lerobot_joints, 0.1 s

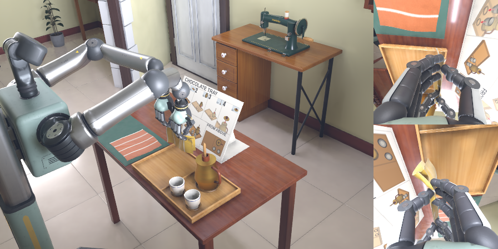R joints 113 14 -127 80 -60 30 -25, 610 -106 906, -3 6 -100, -100 -2 2, 0, tips 0 -11 144, 23 -1 144, 0 6 148, -23 -5 144. L joints 109 2 -118 70 -70 28 -21, 604 13 915, -1 -1 -100, 100 1 -1, 0, tips 0 19 143, 23 6 144, 0 2 145, -23 6 144. Torso joints 678. Base. Camera -173 -1341 1883, 46 71 -53, 81 -59 -8
{"right_j1.pos": 113.1, "right_j2.pos": 14.5, "right_j3.pos": -127.3, "right_j4.pos": 80.1, "right_j5.pos": -59.5, "right_j6.pos": 29.8, "right_j7.pos": -24.5, "right_grip.pos": 0, "right_thumb_x.pos": 0.0, "right_thumb_y.pos": -11.4, "right_thumb_z.pos": 144.5, "right_index_x.pos": 23.0, "right_index_y.pos": -0.9, "right_index_z.pos": 144.0, "right_middle_x.pos": 0.0, "right_middle_y.pos": 5.5, "right_middle_z.pos": 148.4, "right_ring_x.pos": -23.0, "right_ring_y.pos": -5.5, "right_ring_z.pos": 144.1, "left_j1.pos": 108.6, "left_j2.pos": 1.9, "left_j3.pos": -118.1, "left_j4.pos": 69.7, "left_j5.pos": -70.1, "left_j6.pos": 27.5, "left_j7.pos": -21.3, "left_grip.pos": 0, "left_thumb_x.pos": 0.0, "left_thumb_y.pos": 19.3, "left_thumb_z.pos": 142.7, "left_index_x.pos": 23.0, "left_index_y.pos": 6.2, "left_index_z.pos": 143.6, "left_middle_x.pos": 0.0, "left_middle_y.pos": 2.5, "left_middle_z.pos": 145.5, "left_ring_x.pos": -23.0, "left_ring_y.pos": 6.4, "left_ring_z.pos": 143.9, "t1.pos": 678.3, "forward.pos": 0.0, "left.pos": 0.0, "turn_left.pos": 0.0}

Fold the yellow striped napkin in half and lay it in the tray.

{"right_j1.pos": 110.6, "right_j2.pos": 16.5, "right_j3.pos": -127.1, "right_j4.pos": 76.7, "right_j5.pos": -61.1, "right_j6.pos": 29.0, "right_j7.pos": -30.2, "right_grip.pos": 0, "right_thumb_x.pos": 0.0, "right_thumb_y.pos": 0.2, "right_thumb_z.pos": 139.4, "right_index_x.pos": 23.0, "right_index_y.pos": -1.4, "right_index_z.pos": 143.7, "right_middle_x.pos": 0.0, "right_middle_y.pos": -6.2, "right_middle_z.pos": 143.4, "right_ring_x.pos": -23.0, "right_ring_y.pos": -6.5, "right_ring_z.pos": 143.6, "left_j1.pos": 106.3, "left_j2.pos": -3.5, "left_j3.pos": -119.6, "left_j4.pos": 62.2, "left_j5.pos": -69.2, "left_j6.pos": 28.6, "left_j7.pos": -22.2, "left_grip.pos": 0, "left_thumb_x.pos": 0.0, "left_thumb_y.pos": 15.0, "left_thumb_z.pos": 141.0, "left_index_x.pos": 23.0, "left_index_y.pos": 6.2, "left_index_z.pos": 143.7, "left_middle_x.pos": 0.0, "left_middle_y.pos": 6.3, "left_middle_z.pos": 143.9, "left_ring_x.pos": -23.0, "left_ring_y.pos": 6.6, "left_ring_z.pos": 144.0, "t1.pos": 678.0, "forward.pos": 0.0, "left.pos": 0.0, "turn_left.pos": 0.0}
